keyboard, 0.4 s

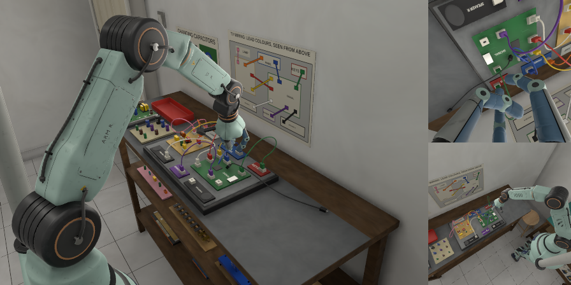R 14 598 1012, 5 95 31, 33 -30 89, 28, tips 0 28 102, 17 9 147, -16 9 147. Base. Camera 758, -4 49 87, 100 8 0

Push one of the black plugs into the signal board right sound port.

> f13 w13 k12 q40 l9 x1
